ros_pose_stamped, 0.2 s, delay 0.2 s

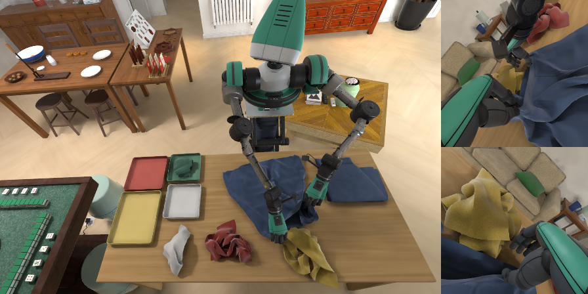R 708 -24 36, 7 1 -100, 98 16 7, 36, tips 15 21 125, 21 72 126, 4 72 125, -13 73 122, -28 75 109. L 575 118 116, 4 -3 -100, -82 57 -5, 0, tips 13 -50 123, 22 -55 127, 3 -59 124, -12 -50 118, -26 -53 107. Base. Camera 1006 -200 1108, -61 -8 -79, -1 100 -9
right_pose: {position: {x: 0.7083, y: -0.0242, z: 0.0356}, orientation: {x: 0.647, y: 0.762, z: 0.028, w: 0.023}}
right_gripper: {position: 0.0361}
right_thumb: {thumb_x: 0.0152, thumb_y: 0.0213, thumb_z: 0.1247}
right_index: {index_x: 0.0207, index_y: 0.0722, index_z: 0.1256}
right_middle: {middle_x: 0.0038, middle_y: 0.0725, middle_z: 0.1254}
right_ring: {ring_x: -0.0127, ring_y: 0.0725, ring_z: 0.1217}
right_little: {little_x: -0.0278, little_y: 0.0751, little_z: 0.1093}
left_pose: {position: {x: 0.5753, y: 0.1181, z: 0.1160}, orientation: {x: -0.465, y: 0.885, z: -0.023, w: 0.011}}
left_gripper: {position: 0.0000}
left_thumb: {thumb_x: 0.0129, thumb_y: -0.0496, thumb_z: 0.1231}
left_index: {index_x: 0.0221, index_y: -0.0554, index_z: 0.1271}
left_middle: {middle_x: 0.0035, middle_y: -0.0586, middle_z: 0.1239}
left_ring: {ring_x: -0.0119, ring_y: -0.0501, ring_z: 0.1183}
left_little: {little_x: -0.0259, little_y: -0.0528, little_z: 0.1074}
base: {forward: 0.0000, left: 0.0000, turn_left: 0.000}

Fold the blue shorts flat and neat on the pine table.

right_pose: {position: {x: 0.6967, y: -0.0259, z: 0.0177}, orientation: {x: 0.654, y: 0.756, z: 0.015, w: 0.014}}
right_thumb: {thumb_x: 0.0153, thumb_y: 0.0210, thumb_z: 0.1248}
right_index: {index_x: 0.0206, index_y: 0.0724, index_z: 0.1257}
right_middle: {middle_x: 0.0038, middle_y: 0.0724, middle_z: 0.1254}
right_little: {little_x: -0.0278, little_y: 0.0752, little_z: 0.1093}
left_pose: {position: {x: 0.5752, y: 0.1176, z: 0.1161}, orientation: {x: -0.465, y: 0.885, z: -0.023, w: 0.011}}
left_thumb: {thumb_x: 0.0200, thumb_y: -0.0796, thumb_z: 0.1051}
left_index: {index_x: 0.0188, index_y: -0.0303, index_z: 0.1162}
left_middle: {middle_x: 0.0045, middle_y: -0.0467, middle_z: 0.1180}
left_ring: {ring_x: -0.0119, ring_y: -0.0503, ring_z: 0.1181}
left_little: {little_x: -0.0261, little_y: -0.0533, little_z: 0.1074}
base: {forward: 0.0001, left: 0.0002, turn_left: 0.000}
